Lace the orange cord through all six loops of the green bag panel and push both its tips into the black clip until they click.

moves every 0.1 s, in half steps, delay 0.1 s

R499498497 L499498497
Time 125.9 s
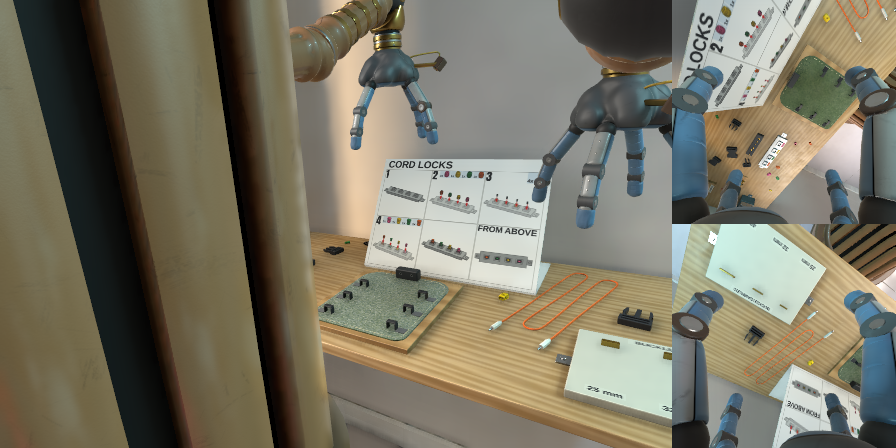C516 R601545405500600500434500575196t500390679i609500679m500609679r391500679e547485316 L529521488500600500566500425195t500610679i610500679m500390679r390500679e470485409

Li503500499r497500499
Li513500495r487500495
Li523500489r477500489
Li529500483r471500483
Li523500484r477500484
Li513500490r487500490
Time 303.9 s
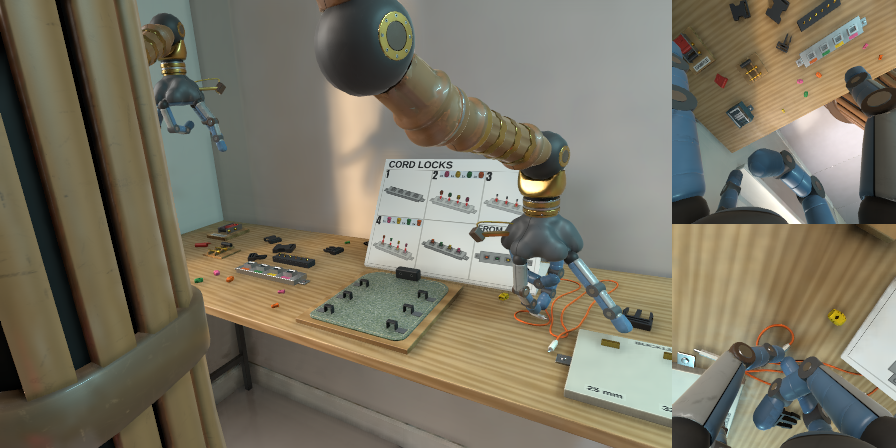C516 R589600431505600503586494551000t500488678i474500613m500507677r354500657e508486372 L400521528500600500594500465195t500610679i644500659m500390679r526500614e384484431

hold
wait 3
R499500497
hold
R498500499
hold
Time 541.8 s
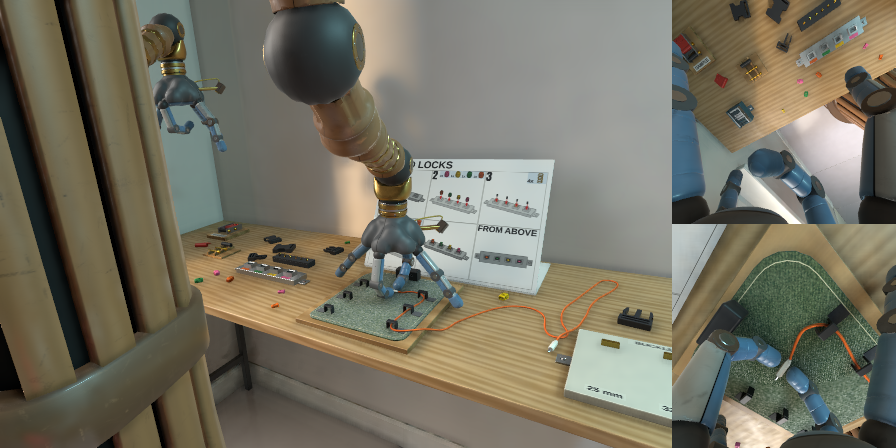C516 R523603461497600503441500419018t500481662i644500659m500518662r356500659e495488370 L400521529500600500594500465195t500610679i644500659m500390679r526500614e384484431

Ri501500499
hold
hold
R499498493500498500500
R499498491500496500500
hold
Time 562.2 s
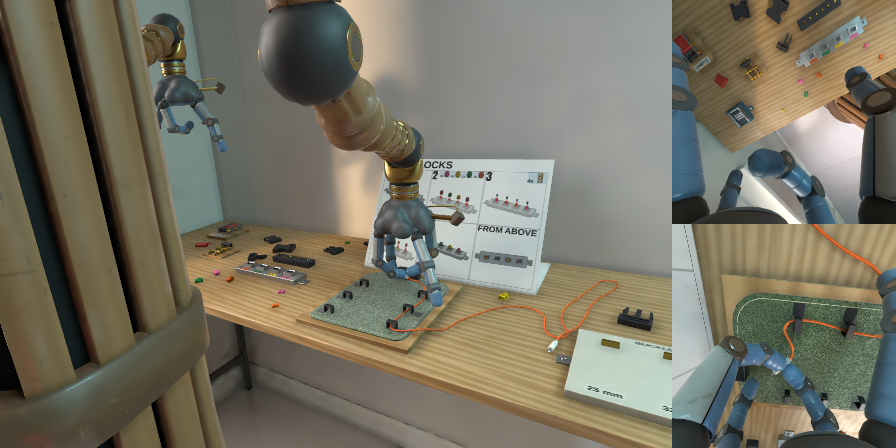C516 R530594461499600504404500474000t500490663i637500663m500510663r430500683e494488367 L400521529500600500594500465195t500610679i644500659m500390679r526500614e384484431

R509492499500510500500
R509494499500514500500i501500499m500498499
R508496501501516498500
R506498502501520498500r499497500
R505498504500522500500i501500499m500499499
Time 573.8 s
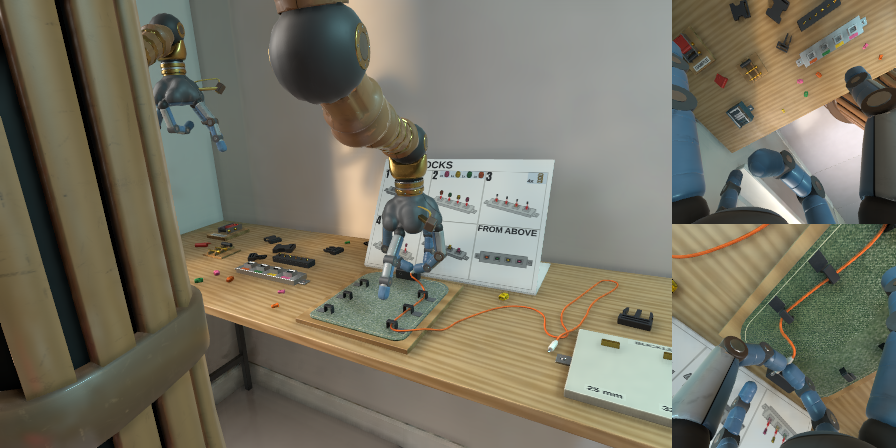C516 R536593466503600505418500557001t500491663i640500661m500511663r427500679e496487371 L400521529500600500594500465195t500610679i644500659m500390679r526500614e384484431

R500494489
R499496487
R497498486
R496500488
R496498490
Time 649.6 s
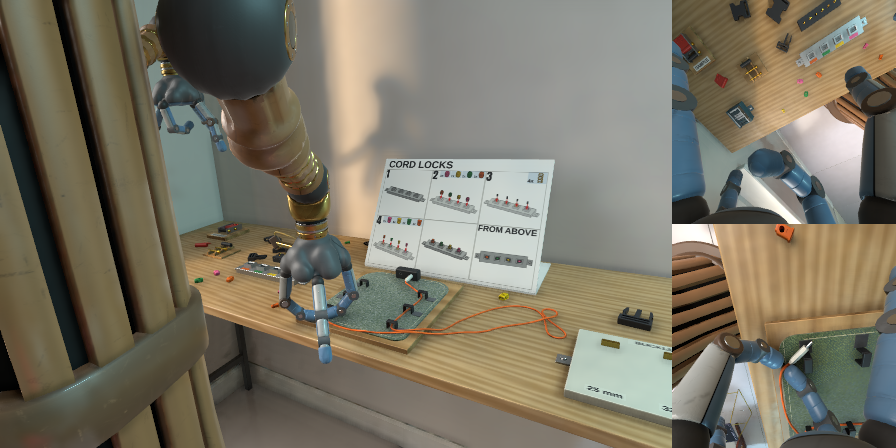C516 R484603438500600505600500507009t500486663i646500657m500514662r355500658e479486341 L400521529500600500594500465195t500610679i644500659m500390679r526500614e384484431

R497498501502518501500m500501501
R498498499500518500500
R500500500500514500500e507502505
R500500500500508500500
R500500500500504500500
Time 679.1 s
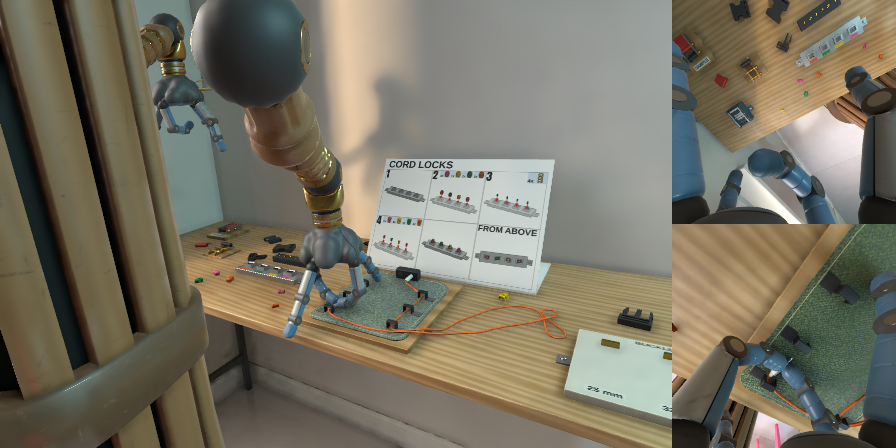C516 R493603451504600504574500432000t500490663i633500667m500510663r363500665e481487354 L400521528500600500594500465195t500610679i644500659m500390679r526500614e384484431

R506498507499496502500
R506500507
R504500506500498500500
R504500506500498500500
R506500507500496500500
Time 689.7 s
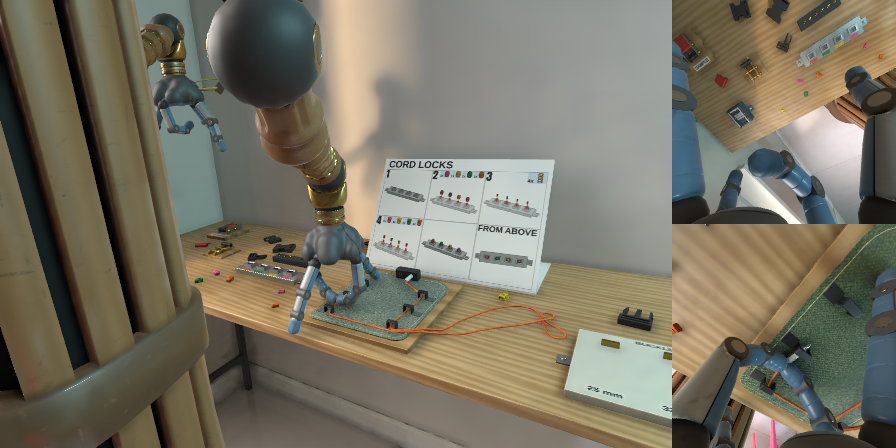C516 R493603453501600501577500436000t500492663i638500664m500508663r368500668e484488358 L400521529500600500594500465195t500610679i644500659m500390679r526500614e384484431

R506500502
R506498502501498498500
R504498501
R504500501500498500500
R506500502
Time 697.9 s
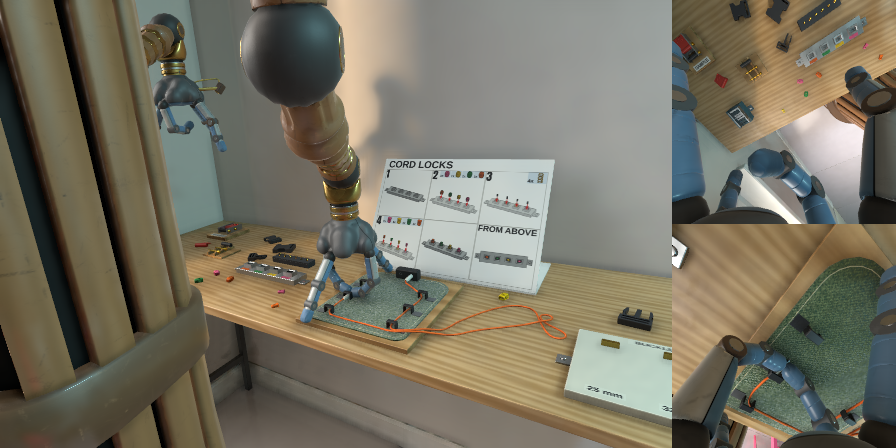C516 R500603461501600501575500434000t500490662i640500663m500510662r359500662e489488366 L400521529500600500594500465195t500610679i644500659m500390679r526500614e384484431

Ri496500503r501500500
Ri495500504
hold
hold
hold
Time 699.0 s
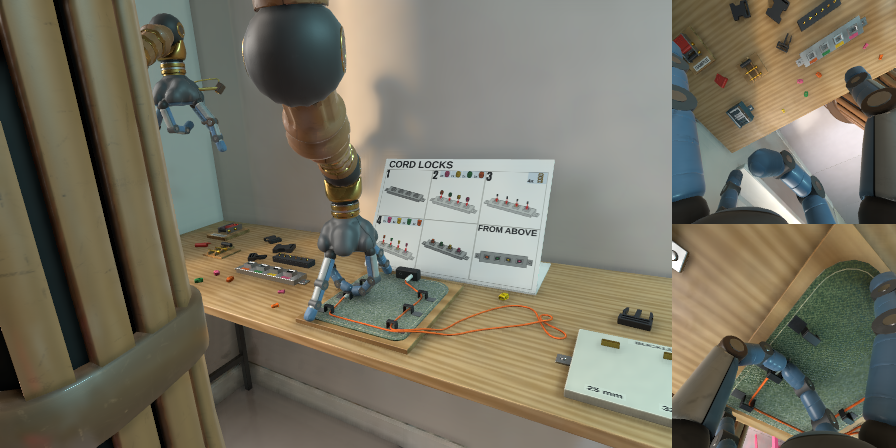C516 R501602462501600501574500433000t500490663i633500667m500510663r366500668e490488367 L400521529500600500594500465195t500610679i644500659m500390679r526500614e384484431

R503498503499502502500
R503498503500504500500
R503498503
R504498506500502500500
R506498507
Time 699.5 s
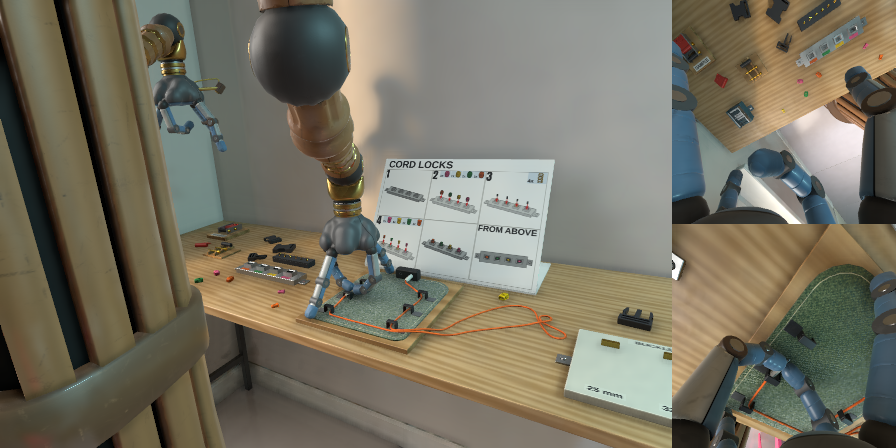C516 R502602464500600500573500432000t500490663i633500667m500510663r366500668e491488369 L400521529500600500594500465195t500610679i644500659m500390679r526500614e384484431

R507498505500502500500
R503500503499504502500
R503498503
R503498503
hold
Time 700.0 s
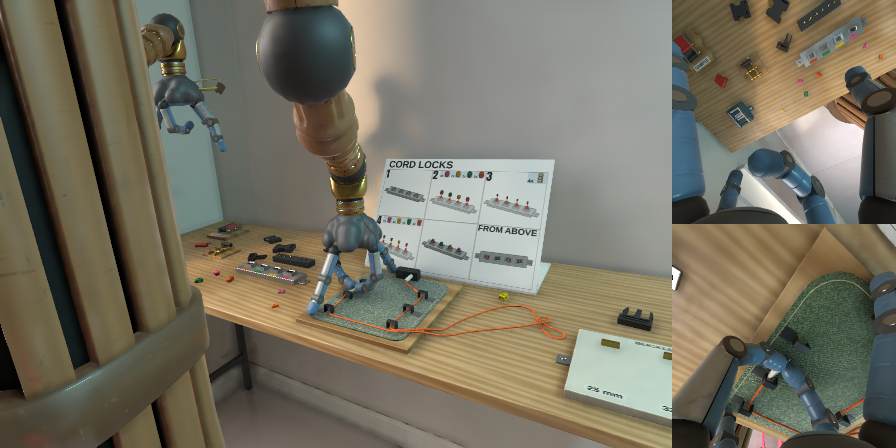C516 R503602465499600499571500430000t500490663i633500667m500510663r367500668e493487371 L400521529500600500594500465195t500610679i644500659m500390679r526500614e384484431

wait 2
R502498501
R503498503
R505500504
R505500504
R504500506
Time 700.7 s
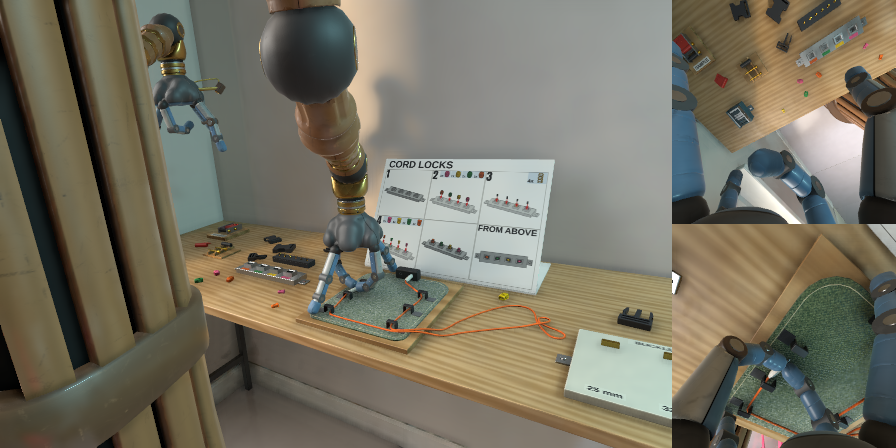C516 R504602467499600500571500430000t500490663i633500667m500510663r367500668e494487373 L400521529500600500594500465195t500610679i644500659m500390679r526500614e384484431

R506498507
R506498507499500502500
R504500506
R502500505
R503498503
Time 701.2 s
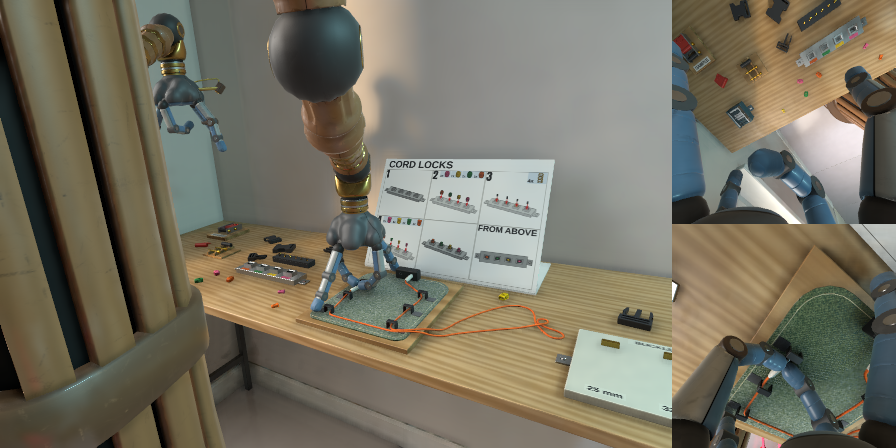C516 R505602469499600499571500430000t500490663i633500667m500510663r367500668e495487376 L400521529500600500594500465195t500610679i644500659m500390679r526500614e384484431

hold
hold
hold
R501500498
R501502498
hold
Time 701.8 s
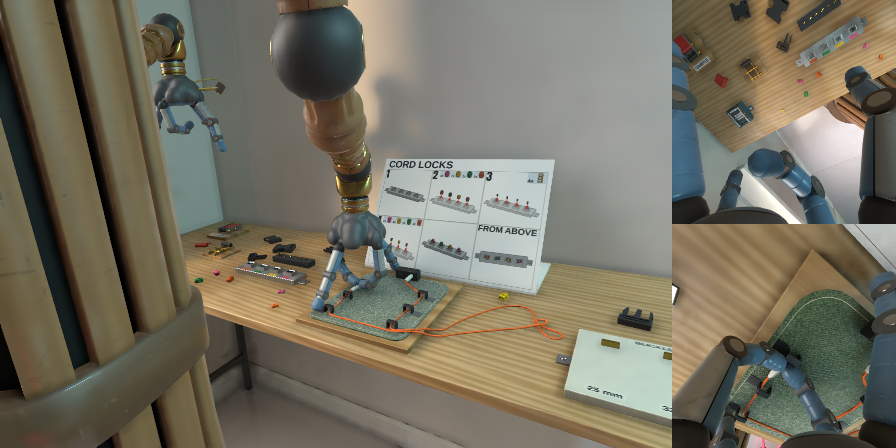C516 R505602470499600499571500430000t500490663i633500667m500510663r367500668e496487376 L400521529500600500594500465195t500610679i644500659m500390679r526500614e384484431

R501500498500500500500
hold
hold
Rt500501499m500498499r500500501
Rt500499500m500499500r499500500
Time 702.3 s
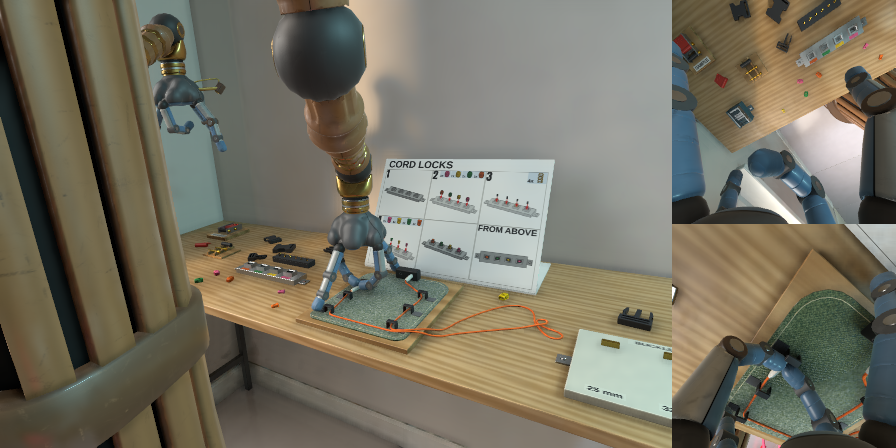C516 R505602470498600499571500430000t500490663i633500667m500510663r367500668e496487377 L400521529500600500594500465195t500610679i644500659m500390679r526500614e384484431

Rm500501500
Rt500498500m500502500r501500500
Rt500498500m500503500r497500498
Rt500497500m500504500r495500496
Rt500496500m500504500r501500501
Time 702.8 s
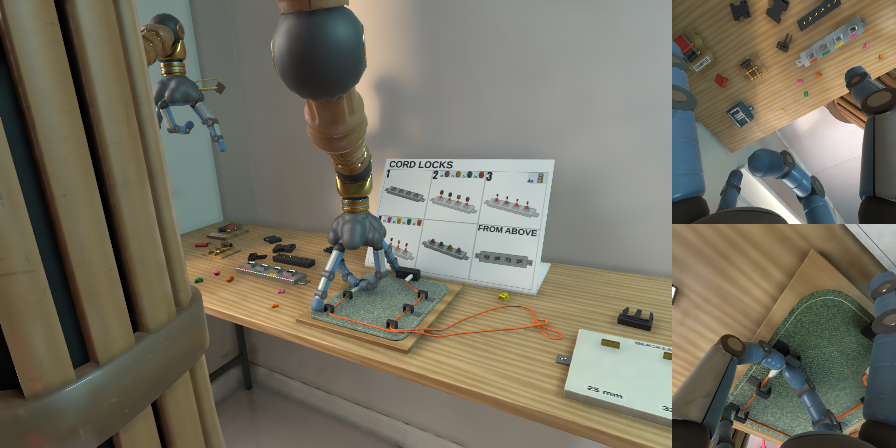C516 R505602469498600499571500430004t500488663i633500667m500512663r366500667e496487377 L400521529500600500594500465195t500610679i644500659m500390679r526500614e384484431

hold
Ri504500498r498500499
hold
Ri502500498r497500497
Ri503500497r495500496
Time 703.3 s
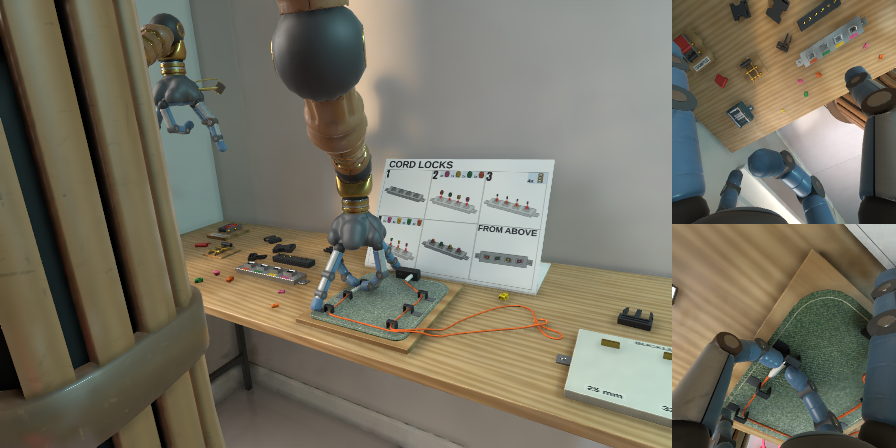C516 R505602470498600499571500430012t500484663i638500665m500515663r364500666e496487377 L400521529500600500594500465195t500610679i644500659m500390679r526500614e384484431

Ri506500495r493500495
Ri508500494r493500494
Ri506500495r495500496
hold
Rr495500496
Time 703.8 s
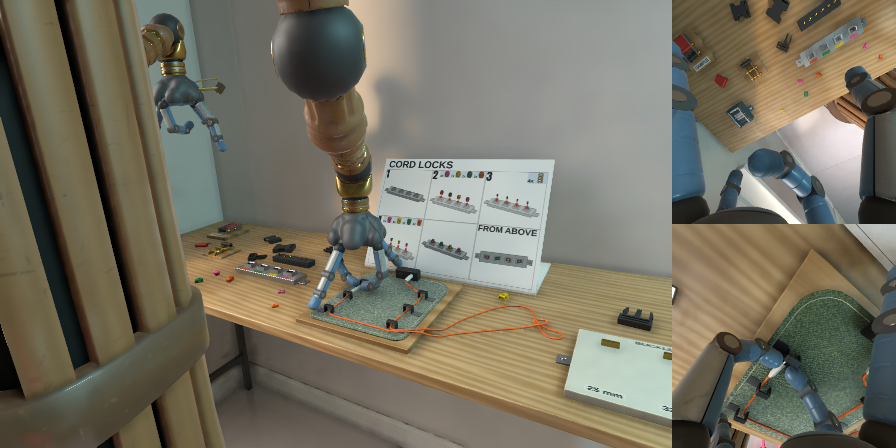C516 R505602470498600499571500430012t500484663i644500659m500516663r358500661e496487377 L400521529500600500594500465195t500610679i644500659m500390679r526500614e384484431

Ri503500497
Rr498500498
R499498497i505500496
R496498494500498500500
R495498491i503500497
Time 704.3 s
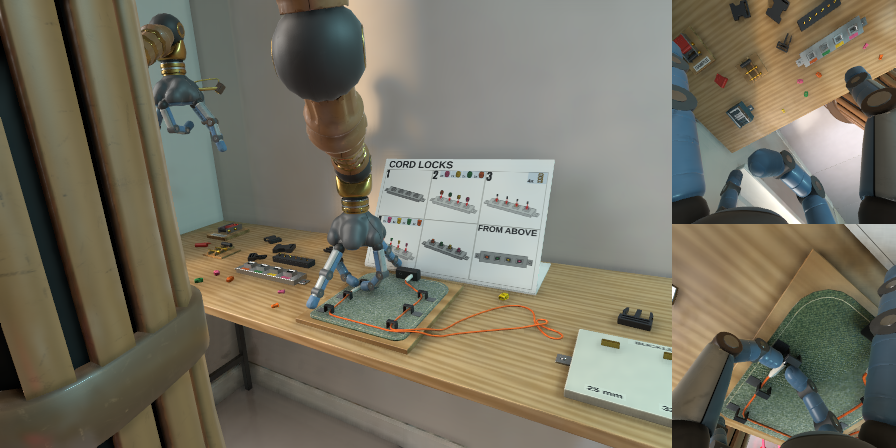C516 R505602469498600499572500430012t500484663i645500659m500516663r354500658e496487377 L400521529500600500594500465195t500610679i644500659m500390679r526500614e384484431

R491498490i500500499
R490498487501498498500
R490500487
R492500488503498499500i501500500
R492500488i500500501
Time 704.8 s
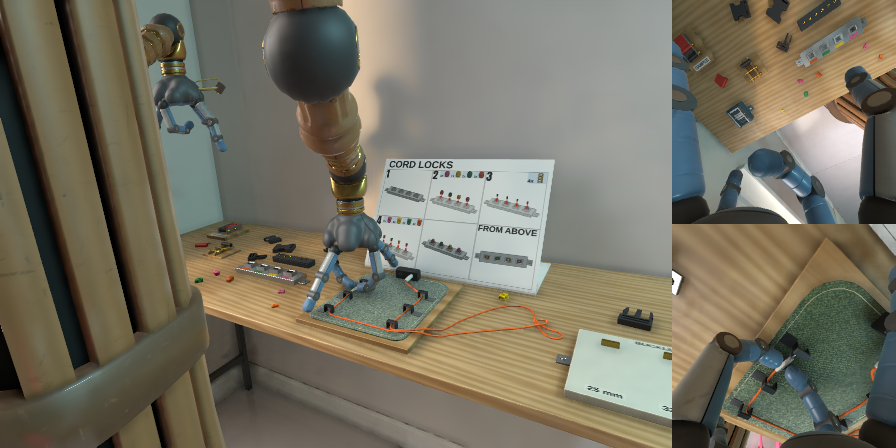C516 R503602467499600499573500431012t500484663i645500657m500516663r354500658e494487374 L400521529500600500594500465195t500610679i644500659m500390679r526500614e384484431

R490500487i500500501
R492498488501498498500
R492498488
R493500491i501500499
R496500494
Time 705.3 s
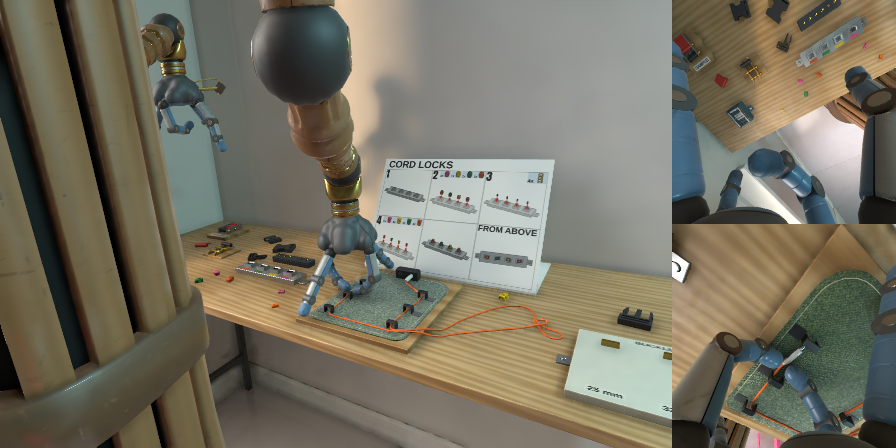C516 R500602464500600500574500432012t500484663i645500659m500516663r354500658e492488370 L400521529500600500594500465195t500610679i644500659m500390679r526500614e384484431

hold
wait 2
R500500496
R498500495
hold
hold
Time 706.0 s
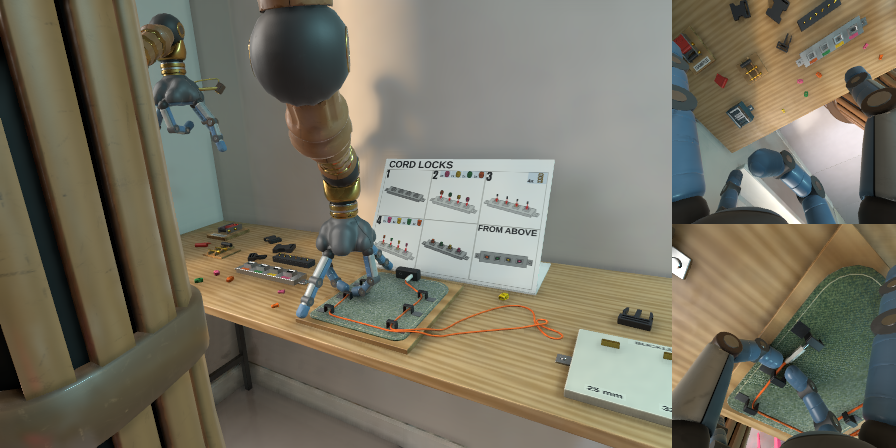C516 R500603463500600500574500432012t500484663i645500659m500516663r354500658e491488369 L400521529500600500594500465195t500610679i644500659m500390679r526500614e384484431

hold
Rt500505500m500495500
hold
Rt500505500m500495500
Rt500505500m500494500
Rt500505500m500495500
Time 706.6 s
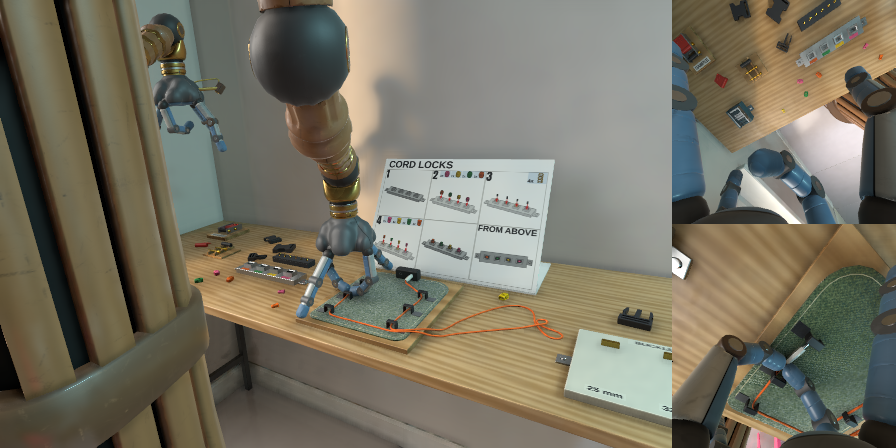C516 R500603463500600500574500432002t500490663i645500659m500511663r354500658e491488369 L400521529500600500594500465195t500610679i644500659m500390679r526500614e384484431

Rt500501499i501500499m500497498r501500501
Rt500502498i498500502m500496497r505500504
Rt500503498i496500503r507500506
Ri496500503r507500506
Rm500496497r507500505
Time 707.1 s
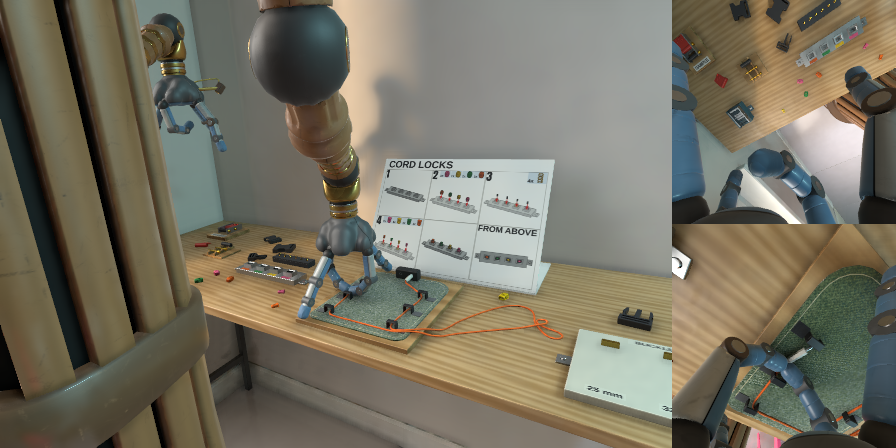C516 R500603463500600500574500432000t500492663i640500663m500508664r359500662e491488369 L400521529500600500594500465195t500610679i644500659m500390679r526500614e384484431

Ri501500499
Ri502500498r503500502
Rr502500502
hold
hold
Rr500500499
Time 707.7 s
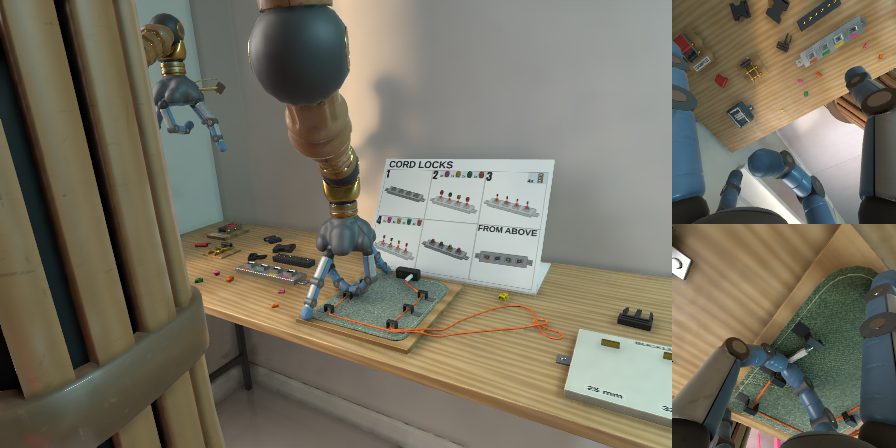C516 R500603464501600500574500432000t500492663i635500667m500508664r366500667e491488369 L400521529500600500594500465195t500610679i644500659m500390679r526500614e384484431

hold
Rr501500500
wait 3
R498498499
R497498501
R499498504
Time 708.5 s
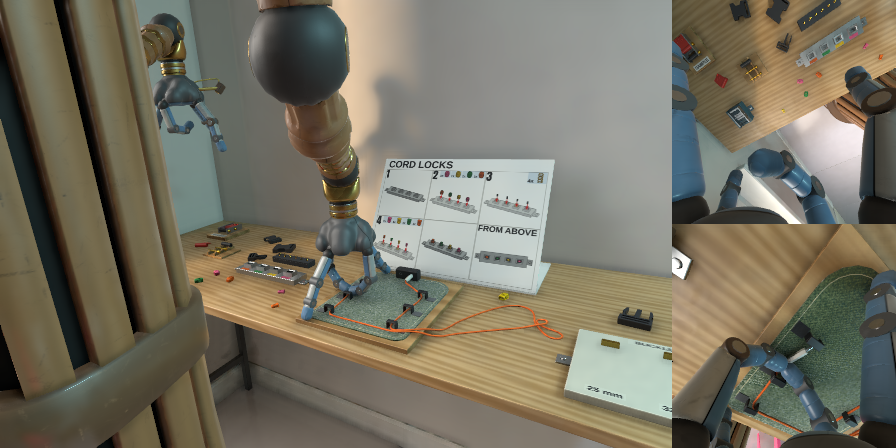C516 R500602464501600500574500432000t500492663i635500667m500508664r367500667e491488369 L400521529500600500594500465195t500610679i644500659m500390679r526500614e384484431

R499498504
R500498504
R500498504
R500498504
R503500503499498502500
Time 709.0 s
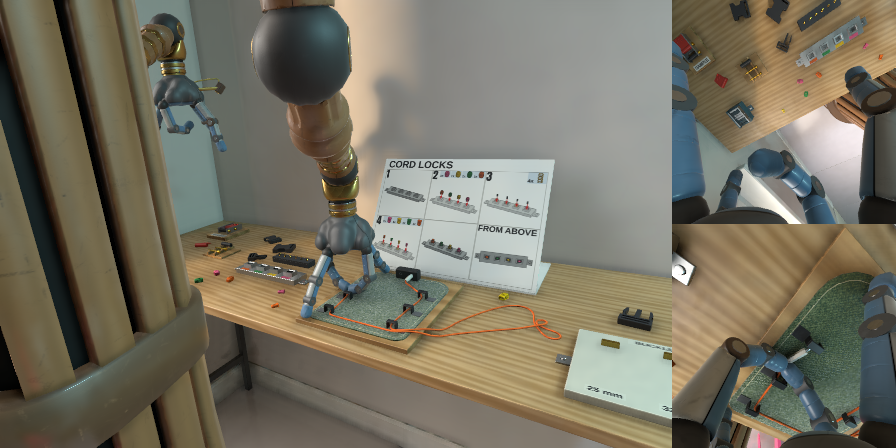C516 R499602465501600500574500432000t500492663i633501668m500508664r367500667e492488370 L400521529500600500594500465195t500610679i644500659m500390679r526500614e384484431

hold
R502500501
R502500501
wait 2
R502500501
hold
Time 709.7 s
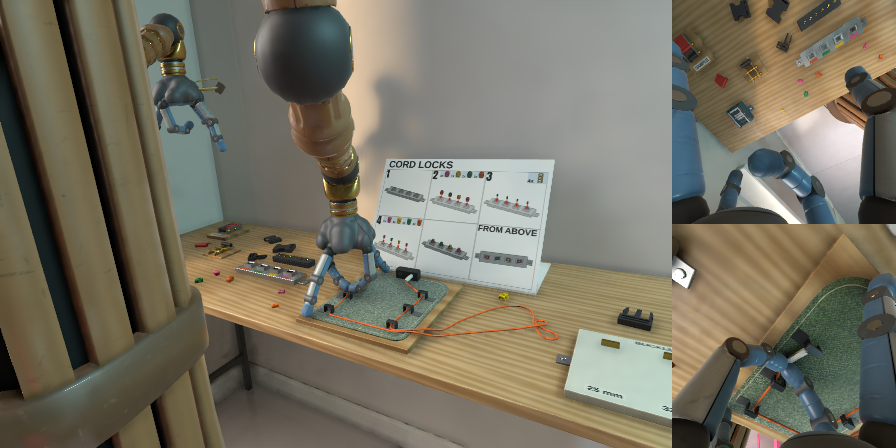C516 R500602466500600500574500433000t500492663i632501669m500508664r367500667e492487371 L400521529500600500594500465195t500610679i644500659m500390679r526500614e384484431

R504500501
hold
R504500501
R506500502
hold
R506500502
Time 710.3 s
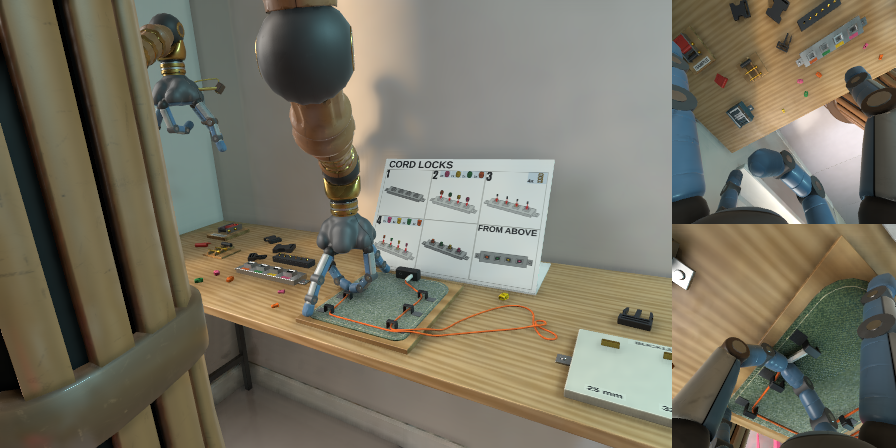C516 R500602466500600500574500433000t500492663i632500669m500508664r366500667e493487372 L400521528500600500594500465195t500610679i644500659m500390679r526500614e384484431

R507500505
hold
R507500505
hold
R507498503
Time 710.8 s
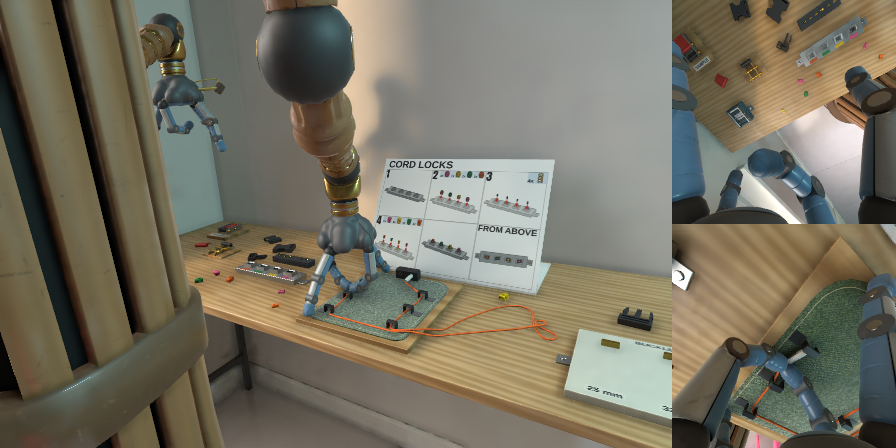C516 R500602466500600500574500433000t500492663i632500669m499509664r365500666e493487372 L400521528500600500594500465195t500610679i644500659m500390679r526500614e384484431

hold
hold
hold
R504500501
R503500499
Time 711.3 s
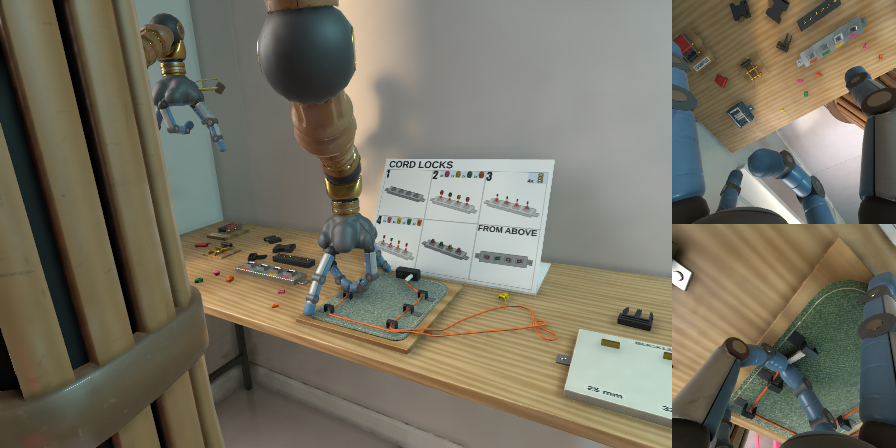C516 R501602467500600500574500433000t500492663i633500668m498509664r366500666e493487372 L400521529500600500594500465195t500610679i644500659m500390679r526500614e384484431

hold
R501500496
hold
R500500496
R500500494
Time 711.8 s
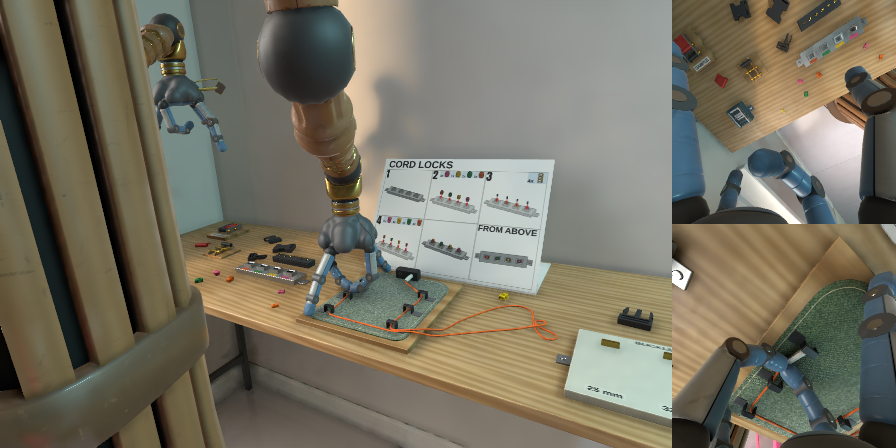C516 R501602466500600500574500433000t500492663i633499668m498509664r366500667e493487372 L400521529500600500594500465195t500610679i644500659m500390679r526500614e384484431

hold
R502500494
hold
R503500497
hold
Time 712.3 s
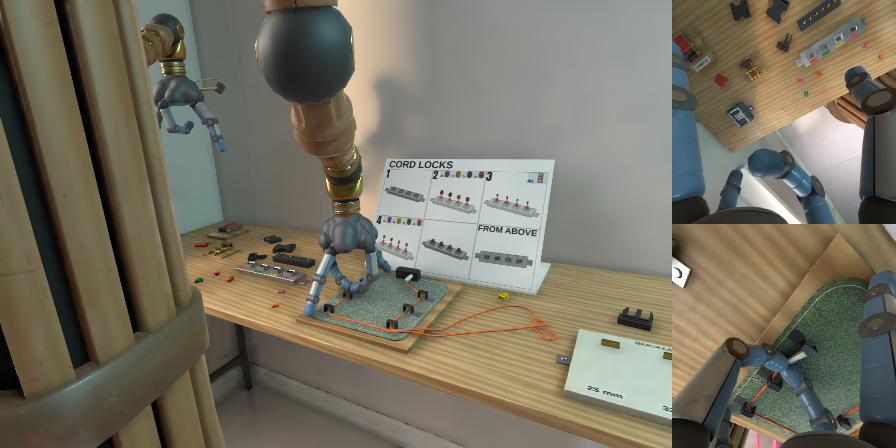C516 R501602466500600500574500433000t500493663i634499668m499509664r366499667e493487372 L400521529500600500594500465195t500610679i644500659m500390679r526500614e384484431

R503500499
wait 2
R500500500
R498500499
R497500501
R497500501500498500500
hold
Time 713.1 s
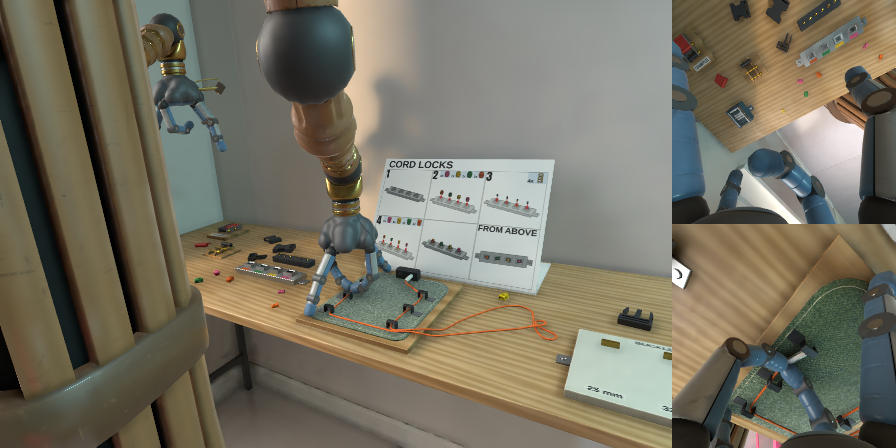C516 R501602466500600500574500433000t500493663i634499668m499509664r366500667e493487372 L400521529500600500594500465195t500610679i644500659m500390679r526500614e384484431

hold
hold
hold
R500498500
R502498501
R504500501
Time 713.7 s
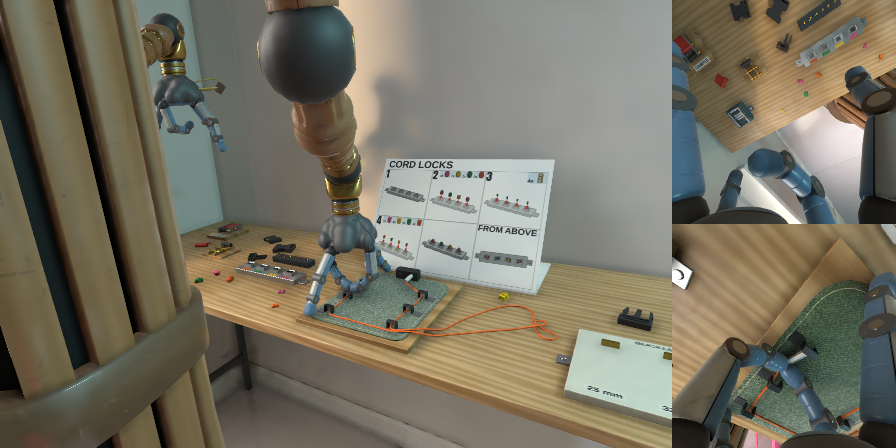C516 R501602467500600500575500434000t500493663i634500668m499509664r366500667e493487372 L400521529500600500594500465195t500610679i644500659m500390679r526500614e384484431

hold
R506498502
R505498504
R505498504
R505498504
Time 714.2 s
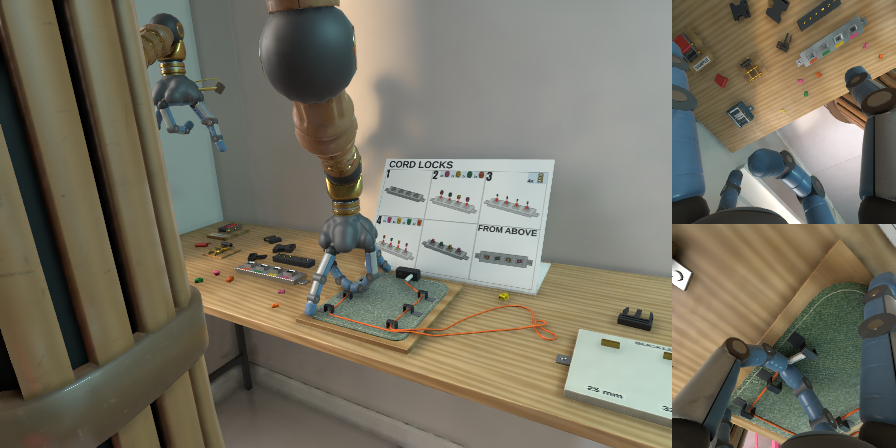C516 R501602467500600500575500434000t500493663i633500668m498509664r366500667e493487373 L400521528500600500594500465195t500610679i644500659m500390679r526500614e384484431

R506498502
hold
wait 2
R504498500
R503498499
R501498498
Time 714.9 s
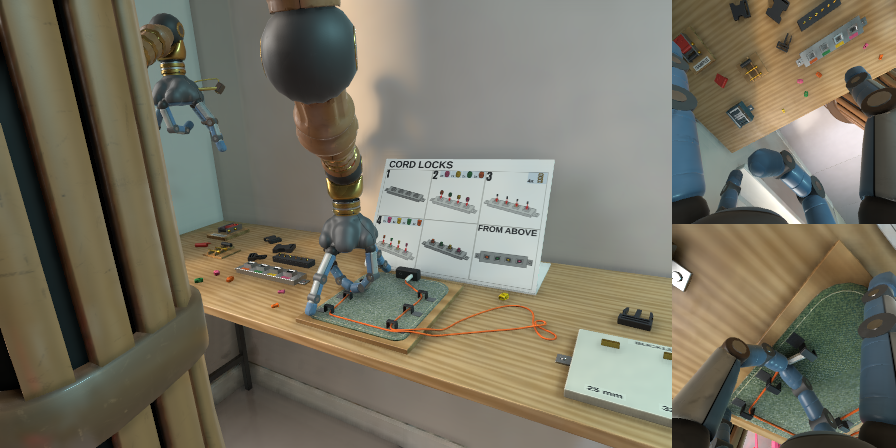C516 R501602467500600500575500434000t500492663i633500668m498509664r366500666e493487373 L400521529500600500594500465195t500610679i644500659m500390679r526500614e384484431

R501498496
R500500496
R500500496
hold
hold
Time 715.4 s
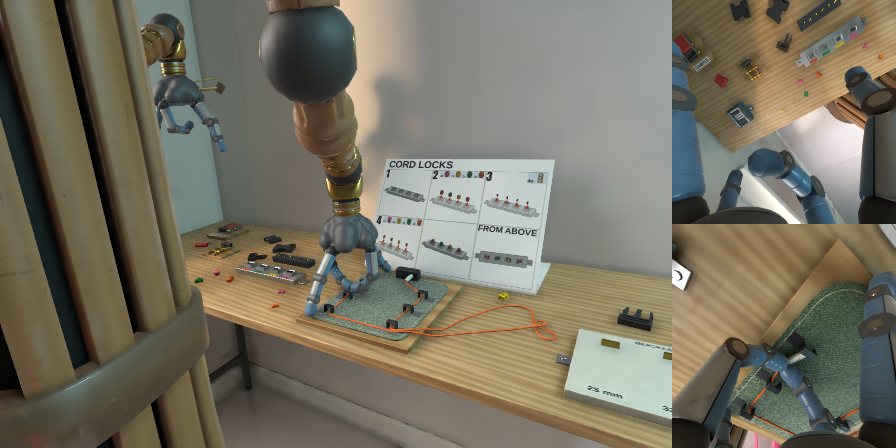C516 R501602467500600500575500434000t500492663i633500668m498509664r366500667e493487373 L400521529500600500594500465195t500610679i644500659m500390679r526500614e384484431

Rt500502498i504501497r501500501
Rt500500498m501498497r499500499
Rt500495499i508500494m501503498r495500496
Rt500493500m501506499r494500496
Rt500493500i505500496m501507500r490500493
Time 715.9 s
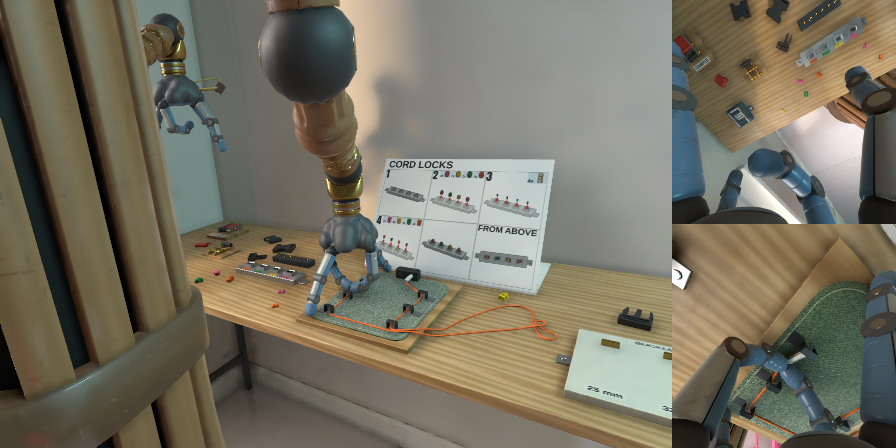C516 R501602467500600500575500434000t500491662i635500667m499509662r365500666e493487373 L400521529500600500594500465195t500610679i644500659m500390679r526500614e384484431

Ri505500496r492500494
Rt500499500i505500496
Rr498500498
Ri504500496
hold
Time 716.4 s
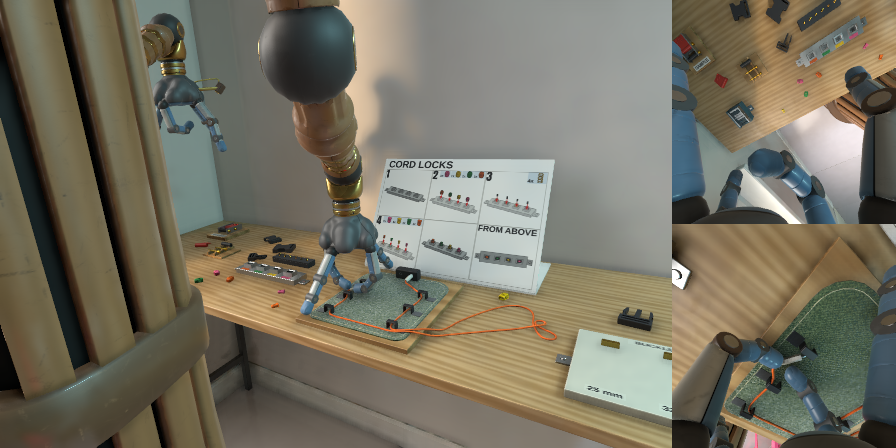C516 R501602467500600500575500434012t500485663i643500660m500516662r355500659e493487372 L400521529500600500594500465195t500610679i644500659m500390679r526500614e384484431

Rr497500497
hold
hold
R501500498500502500500
R500500500500504500500
R499498502502506501500
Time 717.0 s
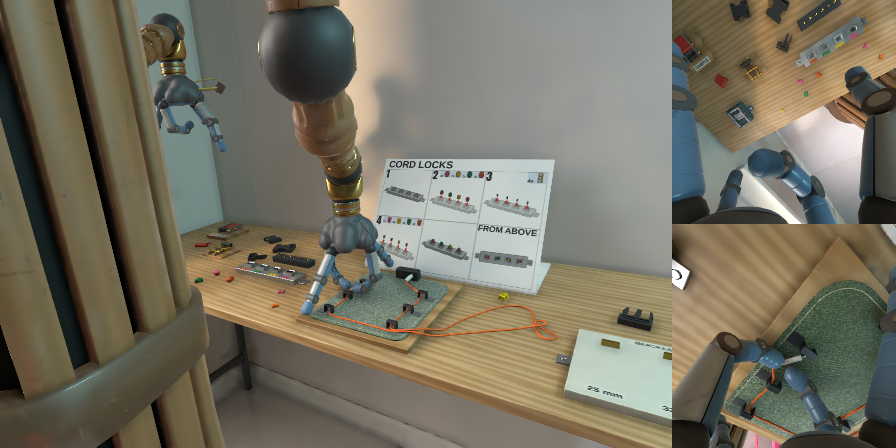C516 R501603467500600500574500433012t500485663i646500658m500516662r356500660e493487373 L400521529500600500594500465195t500610679i644500659m500390679r526500614e384484431

R499498502502508501500
R499500502500508500500
R499500502501508498500
R499500502501506498500
R500500500500504500500
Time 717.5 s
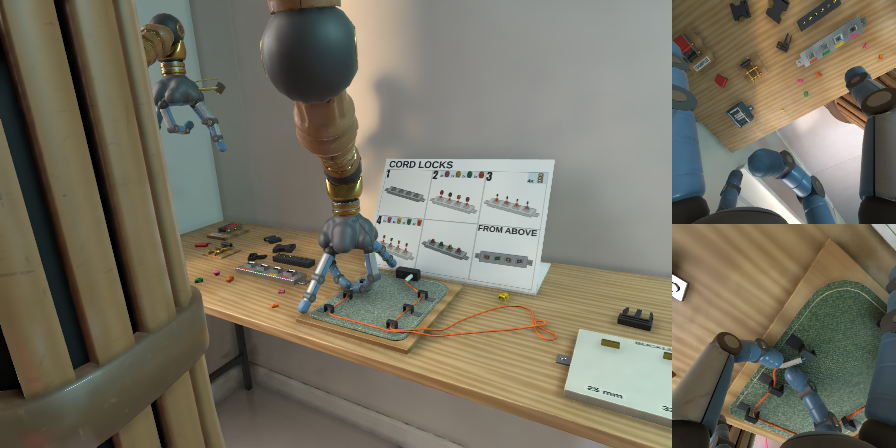C516 R501603468500600500570500429012t500485663i646500658m500516663r356500660e493487373 L400521529500600500594500465195t500610679i644500659m500390679r526500614e384484431

hold
hold
Rt500505500m500495500r498500498
R503500497
Rt500505500
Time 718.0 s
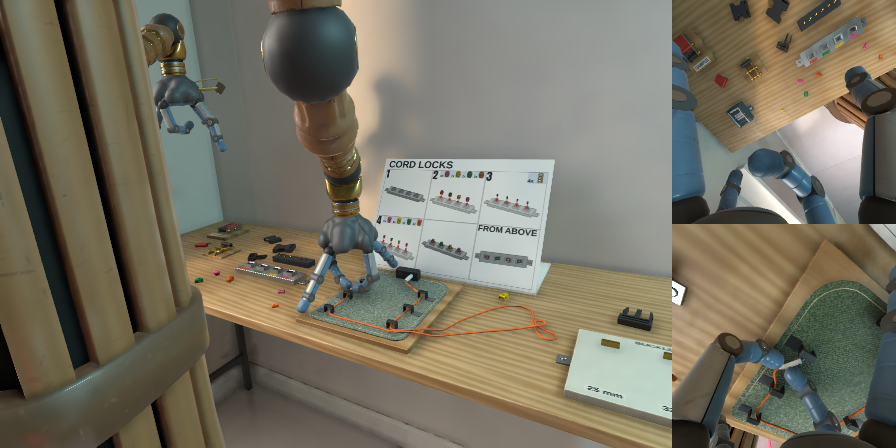C516 R501603468500600500568500427007t500487663i646500658m500514663r357500660e494487374 L400521529500600500594500465195t500610679i644500659m500390679r526500614e384484431

R501498496t500500499m501500500
R501498496t500501498i497500503m500498498r499500499
Rt500501499i494500505r501500501
Ri492500506r502500502
Ri493500506m500498499r502500502
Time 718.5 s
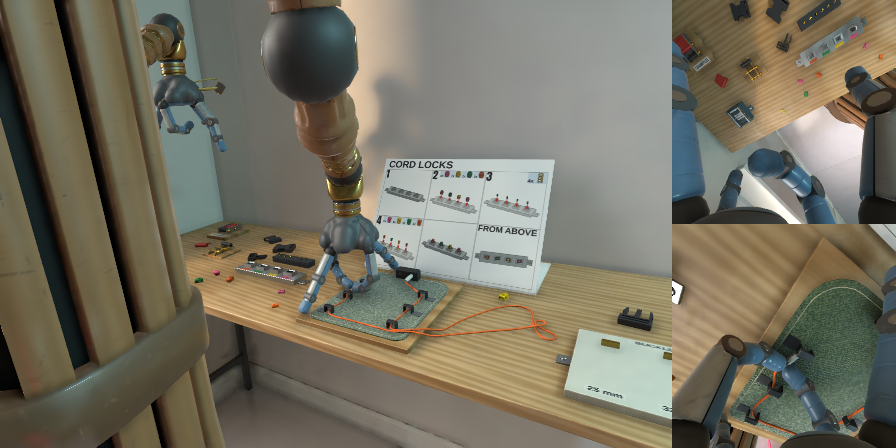C516 R502603468500600500568500427002t500490662i642500661m500511662r359500662e494487374 L400521529500600500594500465195t500610679i644500659m500390679r526500614e384484431

Ri494500505
Ri495500504r502500501
Ri498500501
Ri499500500
Rt500501499i499500501r497500498
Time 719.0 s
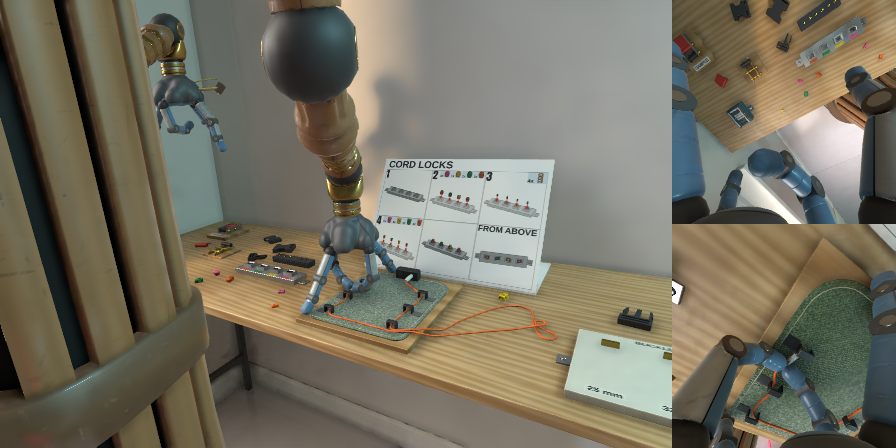C516 R501603468500600500568500427001t500490662i634500667m500511662r365500666e494487374 L400521529500600500594500465195t500610679i644500659m500390679r526500614e384484431

hold
Ri498500501
Ri499500500
hold
R501498496
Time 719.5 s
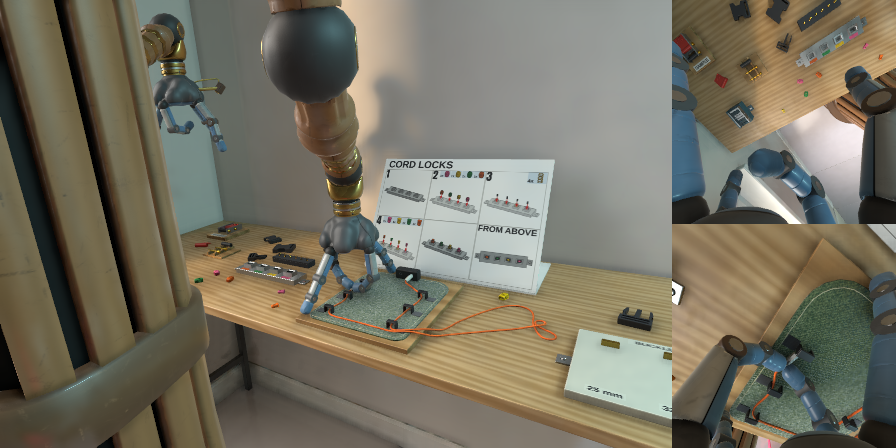C516 R502603468500600500568500427001t500490662i633500667m500511662r362500665e494487374 L400521529500600500594500465195t500610679i644500659m500390679r526500614e384484431

Ri499500501
R503498497
R503498497
R505498498
R504498500
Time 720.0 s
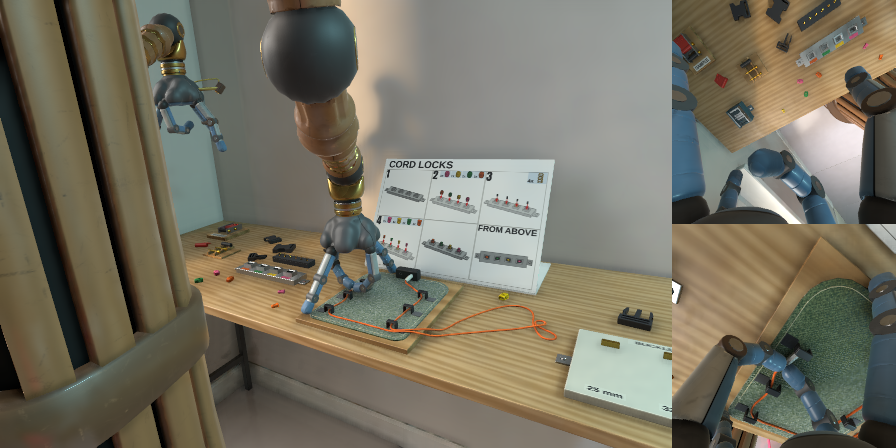C516 R502603467500600500568500427001t500490662i633500668m500511662r362500665e494487373 L400521529500600500594500465195t500610679i644500659m500390679r526500614e384484431

R504498501
R504498501
R504498501
R504498501
hold
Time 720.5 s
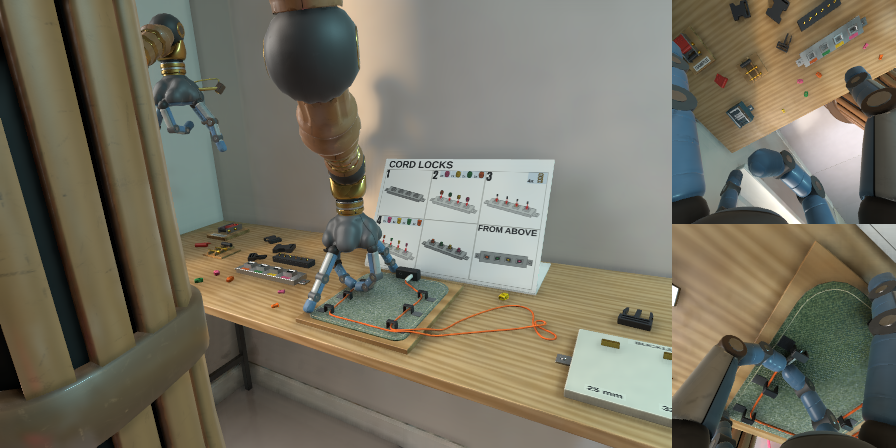C516 R503603468500600500568500427001t500490662i632500668m500511662r362500664e494487374 L400521529500600500594500465195t500610679i644500659m500390679r526500614e384484431

R503498499
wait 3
R501500498
R502500501
hold
R504500501500498500500
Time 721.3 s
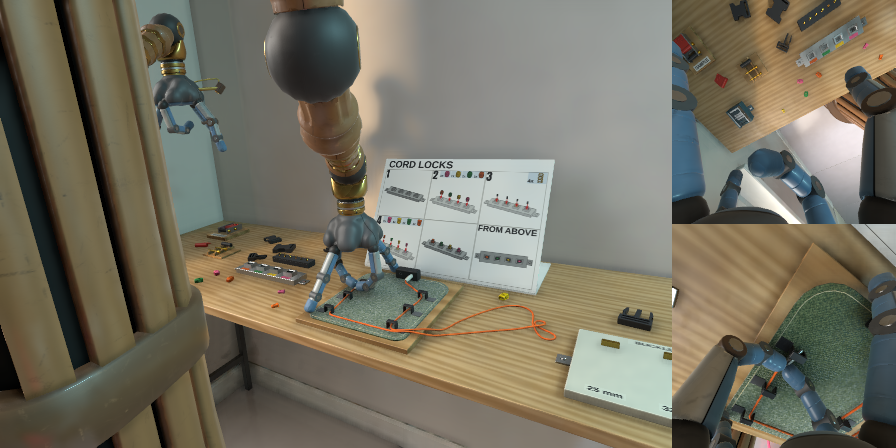C516 R504603469500600500568500427001t500490662i632500668m500511662r362500664e494487375 L400521529500600500594500465195t500610679i644500659m500390679r526500614e384484431

R504500501
R506498502
R504498501
hold
hold
